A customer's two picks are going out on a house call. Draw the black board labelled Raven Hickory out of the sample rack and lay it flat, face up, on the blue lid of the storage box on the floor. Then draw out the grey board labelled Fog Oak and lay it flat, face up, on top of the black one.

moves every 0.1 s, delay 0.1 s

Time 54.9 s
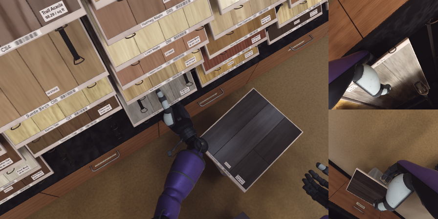C569 R691871308436518575511598486106t526516717i537648719m507648720r478649713l451653691e753783145 L494835398458437566533422447053t527458718i537379719m507378719r478380713l452359691e503802234

Lt500497500i500504500m500505500r500505500l500504500
Lt500497500i500505500m500505500r500505500l500504500
Lt500497500i500505500m500505500r500505500l500504500
Lt500496500i500505500m500505500r500505500l500504500
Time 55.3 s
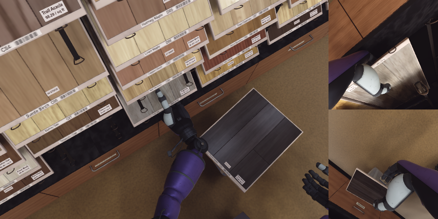C569 R691870309436518575512598486106t526516717i537648719m507648720r478649713l451653691e753783145 L494835398458437566534422447043t527454718i537386719m507385719r479387713l452365691e503803234

Lt499496500i500505500m500505500r500505500l500504500
Lt499496500i500505500m500505500r500505500l500504500
Lt500496500i500505500m500505500r500505500l500504500
Lt500496500i500505500m500505500r500505500l500504500
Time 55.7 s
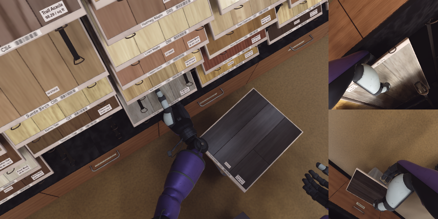C569 R691870309436518575512598486106t526516717i537648719m507648720r478649713l451653691e753783145 L494835398458437566534422447031t526449718i537392719m507391719r479394713l452370691e503803234

Lt500496500i500505500m500505500r500505500l500504500
Lt500496500i500505500m500505500r500505500l500505500
Lt500496500i500505500m500505500r500499500l500505500
Lt500496500i500505500m500505500l500505500
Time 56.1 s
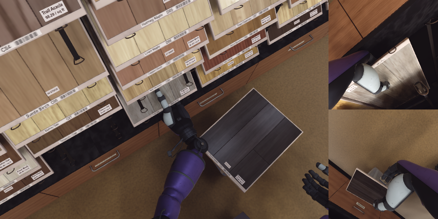C569 R691871309436518575512598486106t526516717i536648719m507648720r478649713l451653691e753783145 L494835398458437566534422447020t527444718i537398720m507398720r478397713l452376691e503803234

Lt500496500i500501500m500500499l500505500
Lt500496500i500500499m500500499l500505500
Lt500496500l500505500
Lt499496500l500506500
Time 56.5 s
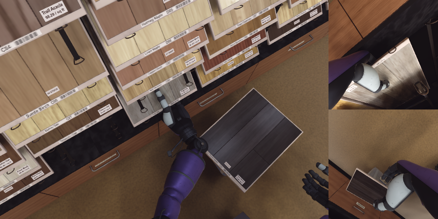C569 R691870309436518575512598486106t526516717i537648719m507648720r478649713l451653691e753783145 L494835398458437566534422447015t527439718i537397720m507397719r478396713l452383691e503802234

Lt499496500l500506500
Lt500497499i499502500r500501500l500508500
Lt501486495i499508497m500504498r500502499l500512500
Lt503476491i499514495m500507497r500504499
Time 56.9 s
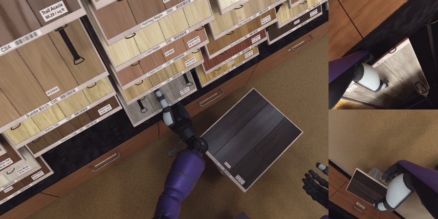C569 R691870309436518575512598486106t526516717i537648719m507648720r478649713l451653691e753783145 L494835398458437566534422447012t526436717i537398719m507397719r478396713l451393691e503802234

Lt503472489i499516494m500509496
L502497496t503473490l501504499
L503494495r500504499
L506488491501501500500e497508495
